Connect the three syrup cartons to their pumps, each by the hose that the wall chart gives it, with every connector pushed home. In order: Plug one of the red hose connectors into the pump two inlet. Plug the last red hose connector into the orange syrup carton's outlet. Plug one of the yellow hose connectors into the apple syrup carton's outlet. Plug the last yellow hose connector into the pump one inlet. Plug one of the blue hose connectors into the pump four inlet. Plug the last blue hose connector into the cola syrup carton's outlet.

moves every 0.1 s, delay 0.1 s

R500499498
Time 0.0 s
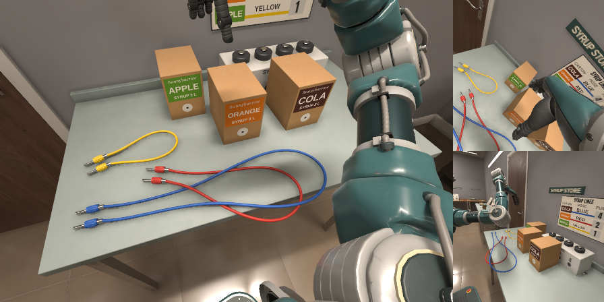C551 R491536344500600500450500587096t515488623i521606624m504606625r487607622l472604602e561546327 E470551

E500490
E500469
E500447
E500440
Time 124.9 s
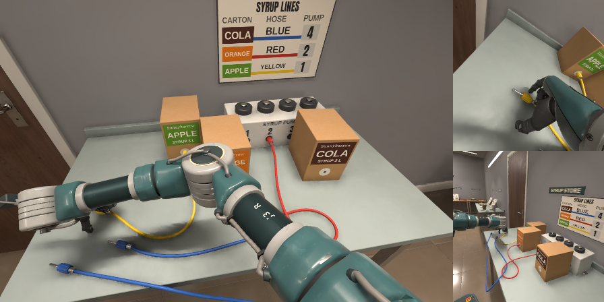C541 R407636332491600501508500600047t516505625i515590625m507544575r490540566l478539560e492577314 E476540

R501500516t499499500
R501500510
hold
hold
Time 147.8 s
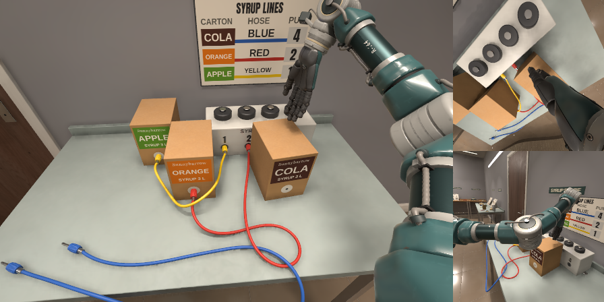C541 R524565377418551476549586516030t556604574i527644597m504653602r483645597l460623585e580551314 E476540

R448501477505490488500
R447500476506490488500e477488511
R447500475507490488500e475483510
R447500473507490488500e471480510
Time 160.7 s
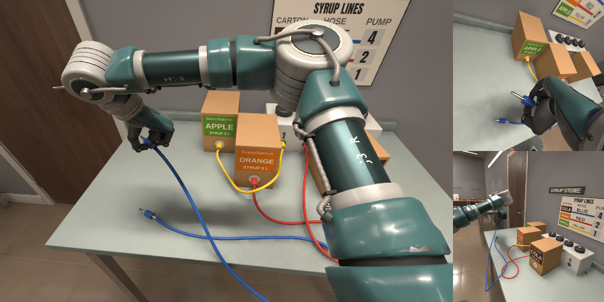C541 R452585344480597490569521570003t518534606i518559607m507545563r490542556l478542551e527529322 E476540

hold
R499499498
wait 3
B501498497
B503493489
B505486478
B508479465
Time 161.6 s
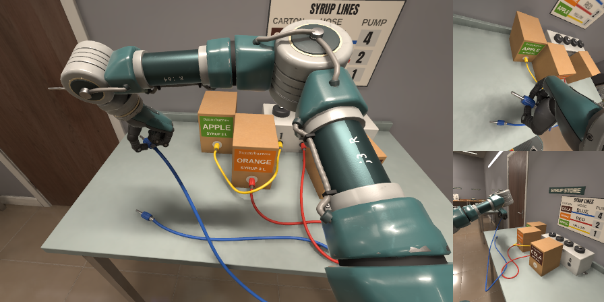C541 R453585344480598491569521570003t518534606i518559607m507545563r490542556l478542551e528529322 E476540

B510472454
B512466444
B514461436
B515457430
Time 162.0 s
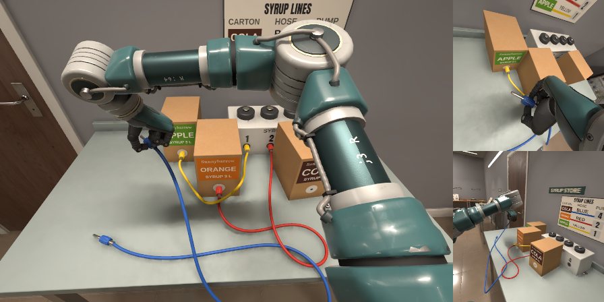C541 R452586344480597490569521570003t518534606i518559607m507545563r490542556l478542551e527529322 E476540

B516454425
B516452421
B516451419
B516451421
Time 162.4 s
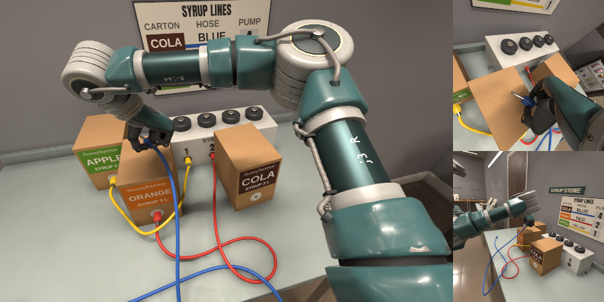C541 R453586344480597490569521570003t518534606i518559607m507545563r490542556l478542551e527529321 E476540

B516453424
B515456428
B513460434
B512465442
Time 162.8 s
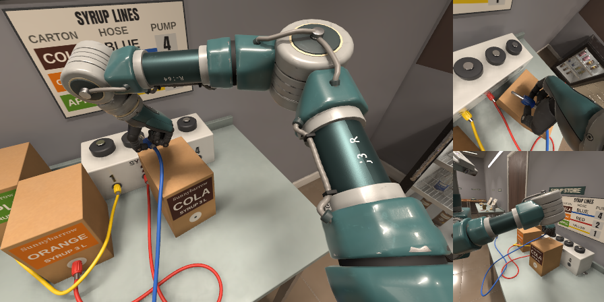C541 R452585343480597490569521570003t518534606i518559607m507545563r490542556l478542551e526529321 E476540

B511471451
B509477461
B506484473
B503491485
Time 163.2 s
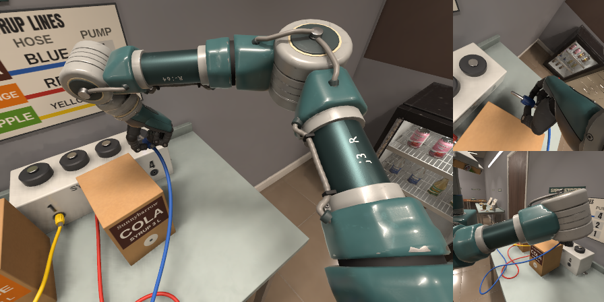C541 R452585343480597490568521570003t518534606i518559607m507545563r490542556l478542551e526529321 E476540

hold
hold
hold
hold
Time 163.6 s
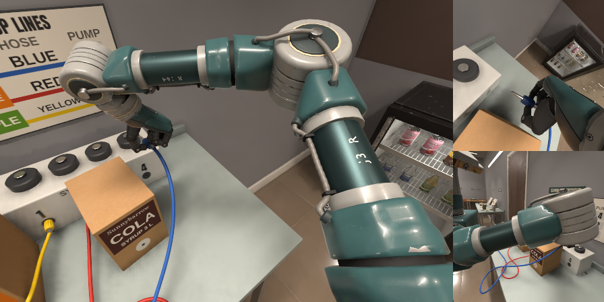C541 R452585344480597490568521570003t518534606i518559607m507545563r490542556l478542551e526529322 E476540

hold
R501500499
hold
hold
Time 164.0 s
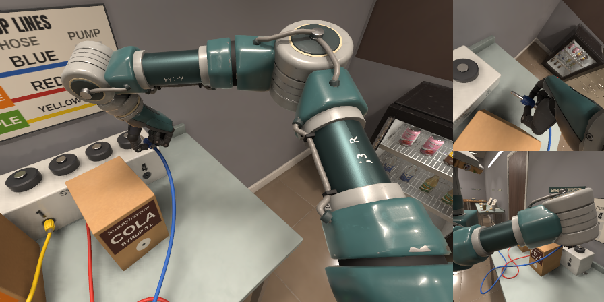C541 R452586344480597490569521570003t518534606i518559607m507545563r490542556l478542551e527529322 E476540

hold
E501500
E514503
E541508
E576515
E608522
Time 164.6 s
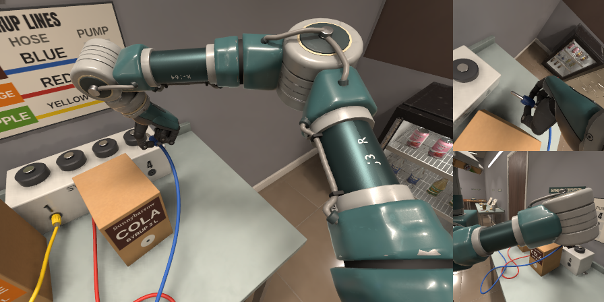C542 R463585347479597492574521563003t518534606i518559607m507545563r490542556l478542551e535528319 E481541

E631527
E641529
E637528
E618524
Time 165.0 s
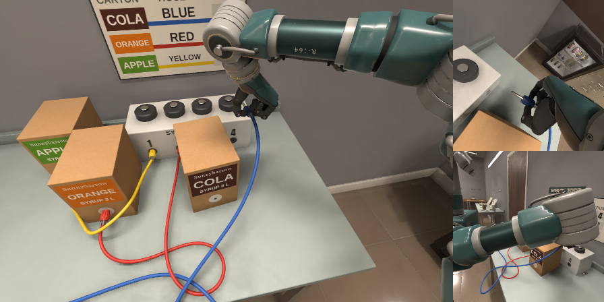C548 R531582349478597504596521516003t518534606i518559607m507545563r490542556l478542551e578526288 E512548

E587517
E551510
hold
hold
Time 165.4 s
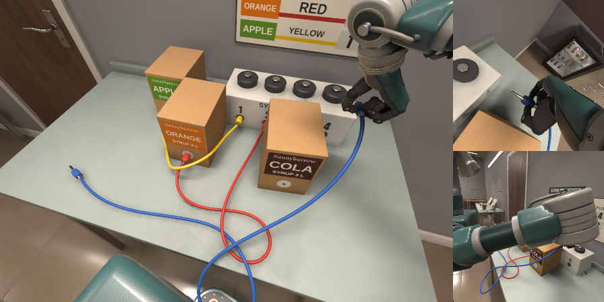C552 R573581330481597512596521481003t518534606i518559607m507545563r490542556l478542551e595524256 E532552

hold
hold
hold
hold
R499509499501501504500
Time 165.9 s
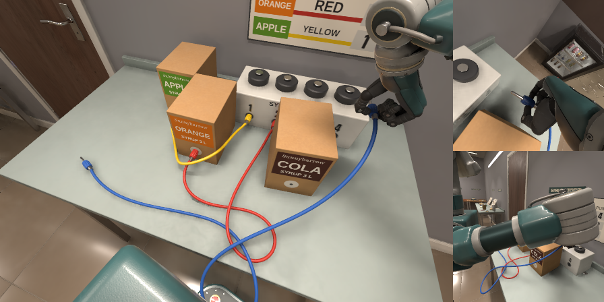C552 R575581329481597512595521479003t518534606i518559607m507545563r490542556l478542551e596524254 E533552

R499520498501502508500
R499531497502503512500
R498538497503504515500
R498543496504505517500
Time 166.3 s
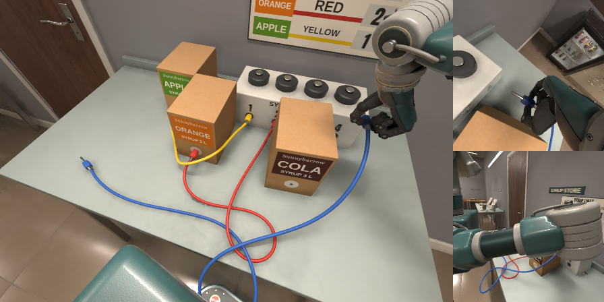C552 R574593328466593516590537476003t518534606i518559607m507545563r490542556l478542551e601533251 E533552

R499545496505505517500
R500546496505504517500
R499545496505504517500
R498544496505504516500
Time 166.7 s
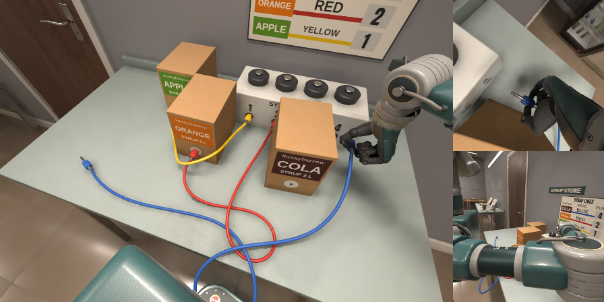C552 R573612327445580525576560474003t518534606i518559607m507545563r490542556l478542551e608547245 E533552

R498541496505504514500
R499532497504504511500e506521488
R499522498503503508500e504515490
R498511499502501504500e502508495
